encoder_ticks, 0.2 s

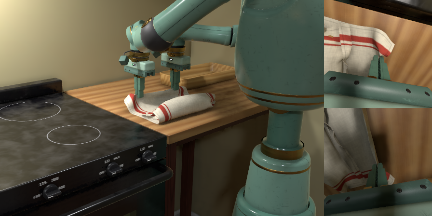R joints 38 2 -43 68 65 -117 -4, 467 -67 47, -1 0 -100, 99 -15 -1, 2. L joints 49 11 -61 63 78 -104 -23, 494 101 49, 0 0 -100, 99 -15 0, 2. Torso joints 534. Base. Camera -465 1164 472, 60 -74 -31, -77 -63 2
2480,2074,1561,2817,2786,721,1998,2,2610,2177,1357,2764,2940,866,1781,2,534,0,0,2048

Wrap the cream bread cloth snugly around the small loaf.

2468,2077,1577,2887,2833,626,2067,5,2609,2210,1362,2853,2987,795,1853,0,534,0,0,2048
